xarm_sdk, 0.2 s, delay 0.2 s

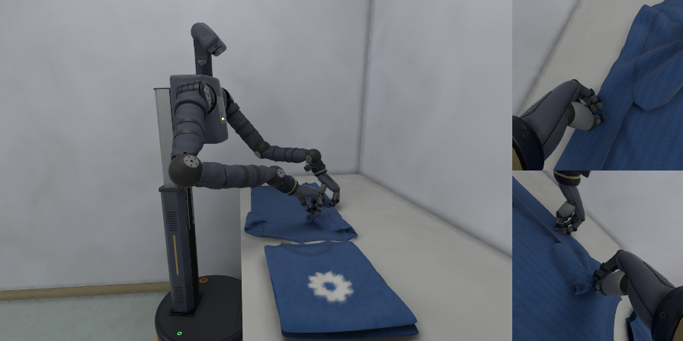R 494 -220 60, 27 11 -96, 89 36 29, 0, tips 15 41 125, 21 54 127, 5 53 126, -13 47 122, -28 49 109. L 582 -26 19, -13 6 -99, -89 44 14, 7, tips 15 -36 124, 21 -58 124, 4 -59 125, -13 -55 122, -28 -56 109. Base. Camera 378 -1178 447, -9 97 -23, 100 9 -2
right.set_servo_cartesian([494.5, -219.8, 60.5, 163.3, 0.0, 112.0])
right.set_gripper_position(0)
right.move_thumb(15.1, 41.1, 125.4)
right.move_index(20.6, 54.4, 126.6)
right.move_middle(4.8, 52.8, 125.9)
right.move_ring(-12.7, 47.0, 122.0)
right.move_little(-27.9, 49.0, 108.7)
left.set_servo_cartesian([581.5, -25.5, 18.9, 172.0, -0.2, -116.1])
left.set_gripper_position(65)
left.move_thumb(15.2, -35.9, 124.1)
left.move_index(21.2, -57.9, 124.5)
left.move_middle(4.3, -58.7, 124.7)
left.move_ring(-12.5, -54.9, 121.8)
left.move_little(-28.1, -56.3, 109.1)
base.move(0.0, 0.0, 0.0)

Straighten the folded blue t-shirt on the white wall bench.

right.set_servo_cartesian([493.3, -216.0, 38.0, 157.5, -0.1, 112.7])
right.move_thumb(19.8, 81.9, 102.8)
right.move_index(19.3, 29.4, 114.5)
right.move_middle(5.0, 40.5, 119.1)
right.move_ring(-12.6, 47.4, 122.0)
right.move_little(-27.8, 49.6, 109.2)
left.set_servo_cartesian([581.7, -25.2, 18.0, 172.0, -0.1, -116.0])
left.set_gripper_position(78)
left.move_thumb(15.4, -36.1, 123.8)
left.move_index(21.2, -59.2, 124.7)
left.move_middle(4.3, -59.7, 125.2)
left.move_ring(-12.5, -54.8, 121.8)
left.move_little(-28.0, -56.3, 109.1)
